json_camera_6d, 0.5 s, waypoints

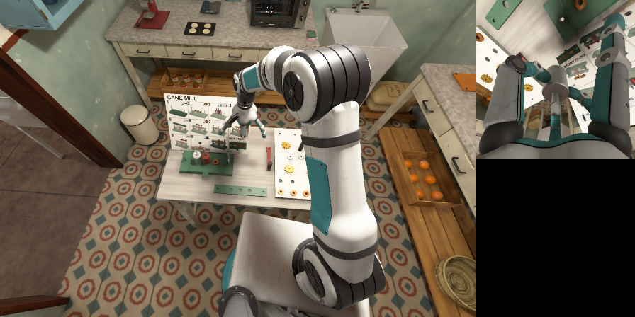R 26 -130 891, 0 49 87, 8 -87 49, 36, tips 0 -25 132, 100 -32 140, 15 22 132, -16 22 133, -89 -29 145. Base. Camera 926, 0 -50 -87
{"arm": {"position": [0.026, -0.130, 0.891], "rotation": [-0.997, -0.069, 0.042, 0.081, -0.867, 0.492], "gripper": 0.036, "thumb": [0.000, -0.025, 0.132], "index": [0.100, -0.032, 0.140], "middle": [0.015, 0.022, 0.132], "ring": [-0.016, 0.022, 0.133], "little": [-0.089, -0.029, 0.145]}, "base": [0.000, 0.000, 0.000]}

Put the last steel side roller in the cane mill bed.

{"arm": {"position": [-0.067, -0.076, 0.904], "rotation": [-1.000, -0.019, 0.010, 0.021, -0.866, 0.499], "gripper": 0.022, "thumb": [0.000, -0.014, 0.124], "index": [0.100, -0.033, 0.140], "middle": [0.009, 0.014, 0.126], "ring": [-0.009, 0.012, 0.126], "little": [-0.089, -0.029, 0.145]}, "base": [0.000, 0.000, 0.000]}
